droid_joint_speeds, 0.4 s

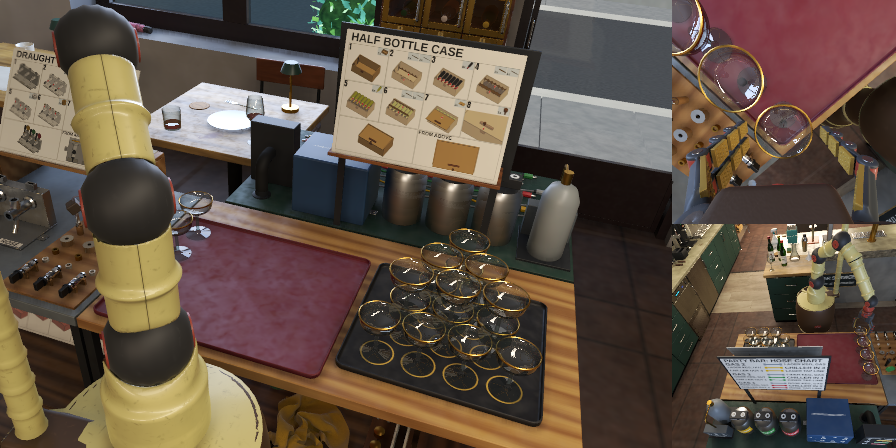R joints -36 4 36 101 0 40 83, 427 287 127, 0 -1 -100, -73 -69 1, 110. Torso joints 259. Camera -522 -349 944, 83 14 -54, 21 -98 7

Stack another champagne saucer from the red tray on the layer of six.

[0.01, 0.01, 0.02, 0.01, 0.01, -0.05, -0.02, 0.32, 0.000]
